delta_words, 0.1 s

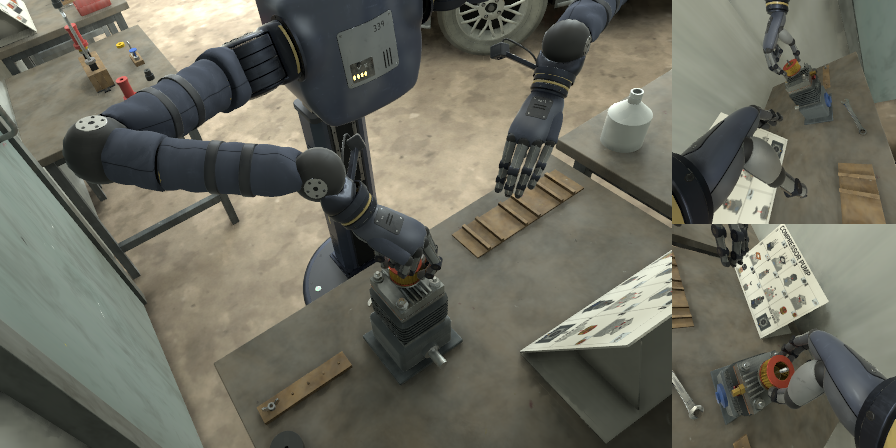R 7 646 479, 0 100 0, 95 0 -32, 45, tips 15 14 124, 24 75 125, 6 73 125, -10 43 56, -22 42 51. L 215 647 667, -14 98 -13, 50 18 85, 96, tips 15 14 122, 21 -109 123, 4 -109 124, -13 -109 121, -28 -107 100. Base. Camera 894, -12 74 66, 99 16 0

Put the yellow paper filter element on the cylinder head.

R right 0 open 5t500497500i500503500m500503500r500500500l500500500 L right 0t500500500i500500500r500500500l500500499 B500500500
